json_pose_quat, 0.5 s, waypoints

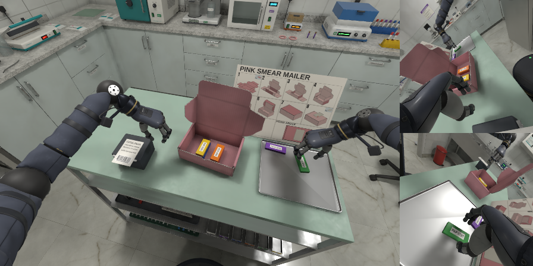R 519 -418 929, 0 0 -100, 9 100 0, 50, tips 15 15 124, 24 79 125, 6 79 125, -10 40 66, -22 39 59. L 552 158 999, -1 -5 -100, 7 100 -5, 30, tips 15 -24 124, 24 -69 125, 6 -69 125, -10 -40 66, -21 -39 59. Base. Head 0 49. Camera 127 1 1515, 66 0 -75, 0 -100 0
{"right": {"position": [0.519, -0.418, 0.929], "rotation": [0.002, 0.046, 0.999, -0.001], "gripper": 0.050, "thumb": [0.015, 0.015, 0.124], "index": [0.024, 0.079, 0.125], "middle": [0.006, 0.079, 0.125], "ring": [-0.010, 0.040, 0.066], "little": [-0.022, 0.039, 0.059]}, "left": {"position": [0.552, 0.158, 0.999], "rotation": [0.002, -0.036, -0.999, 0.025], "gripper": 0.030, "thumb": [0.015, -0.024, 0.124], "index": [0.024, -0.069, 0.125], "middle": [0.006, -0.069, 0.125], "ring": [-0.010, -0.040, 0.066], "little": [-0.021, -0.039, 0.059]}, "base": [0.000, 0.000, 0.000], "head": [0.002, 0.854]}

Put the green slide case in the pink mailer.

{"right": {"position": [0.522, -0.420, 0.890], "rotation": [0.002, 0.005, 1.000, 0.000], "gripper": 0.048, "middle": [0.006, 0.078, 0.125], "ring": [-0.010, 0.041, 0.065], "little": [-0.021, 0.039, 0.059]}, "left": {"position": [0.552, 0.157, 0.999], "thumb": [0.015, -0.024, 0.125], "index": [0.024, -0.070, 0.125]}, "head": [0.003, 0.852]}
